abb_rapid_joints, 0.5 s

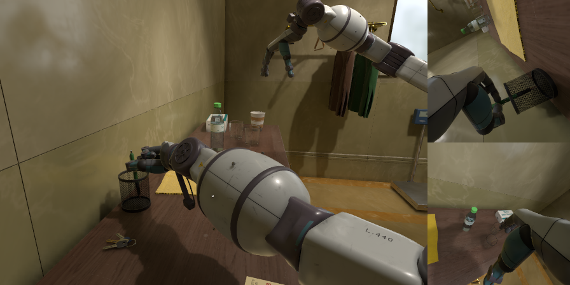R joints 151 12 -77 80 -104 98 -115, 785 128 357, 0 0 -100, 100 0 0, 119, tips 21 -14 152, 30 130 154, 6 130 155. L joints -37 76 76 105 48 -13 -44, 702 776 134, 71 69 -17, -70 71 -1, 0, tips 24 -41 133, 28 -63 135, 9 -56 79. Torso joints 277. Camera 22 978 387, 79 -55 -28, -57 -82 0
T_ROB_R: MoveAbsJ [150.8,12.0,-76.9,79.6,-104.1,97.8,-114.7], vmax, fine, tool0;
T_ROB_R: g_MoveTo 119.0;
T_ROB_R: Set_thumb [21.3,-13.5,151.9];
T_ROB_R: Set_index [30.0,129.5,153.6];
T_ROB_R: Set_middle [5.7,130.2,154.5];
T_ROB_L: MoveAbsJ [-37.3,76.2,75.9,104.9,47.7,-13.4,-44.2], vmax, fine, tool0;
T_ROB_L: g_MoveTo 0.0;
T_ROB_L: Set_thumb [23.8,-40.5,133.3];
T_ROB_L: Set_index [28.5,-63.0,134.6];
T_ROB_L: Set_middle [9.2,-55.8,79.1];
Set_torso [277.0];

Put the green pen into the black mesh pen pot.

T_ROB_L: MoveAbsJ [-37.0,76.1,75.3,105.0,47.1,-13.2,-43.7], vmax, fine, tool0;
T_ROB_L: g_MoveTo 1.2;
T_ROB_L: Set_thumb [23.8,-39.5,133.3];
T_ROB_L: Set_index [27.9,-65.1,135.2];
T_ROB_L: Set_middle [9.2,-55.9,79.1];
